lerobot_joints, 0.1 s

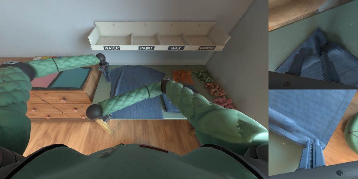R joints 60 3 -102 117 -137 110 -14, 417 195 805, 33 -17 -93, -76 -63 -16, 2. L joints 76 44 -98 83 -107 66 -78, 895 316 801, 16 3 -99, 84 -53 12, 33. Torso joints 729. Base. Head 0 52. Camera 139 6 1481, 61 0 -79, 0 -100 0
{"right_j1.pos": 59.9, "right_j2.pos": 3.0, "right_j3.pos": -102.1, "right_j4.pos": 117.1, "right_j5.pos": -136.7, "right_j6.pos": 109.7, "right_j7.pos": -13.9, "right_grip.pos": 2, "left_j1.pos": 76.2, "left_j2.pos": 43.9, "left_j3.pos": -97.5, "left_j4.pos": 83.2, "left_j5.pos": -106.8, "left_j6.pos": 65.8, "left_j7.pos": -77.8, "left_grip.pos": 30, "t1.pos": 729.5, "forward.pos": 0.0, "left.pos": 0.0, "turn_left.pos": 0.0, "pan.pos": 0.0, "tilt.pos": 51.9}

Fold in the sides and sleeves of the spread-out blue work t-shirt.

{"right_j1.pos": 59.9, "right_j2.pos": 3.0, "right_j3.pos": -102.1, "right_j4.pos": 117.1, "right_j5.pos": -136.6, "right_j6.pos": 109.6, "right_j7.pos": -14.0, "right_grip.pos": 0, "left_j1.pos": 76.6, "left_j2.pos": 43.9, "left_j3.pos": -98.3, "left_j4.pos": 83.7, "left_j5.pos": -107.6, "left_j6.pos": 65.3, "left_j7.pos": -85.5, "left_grip.pos": 30, "t1.pos": 729.5, "forward.pos": 0.0, "left.pos": 0.0, "turn_left.pos": 0.0, "pan.pos": 0.0, "tilt.pos": 51.9}
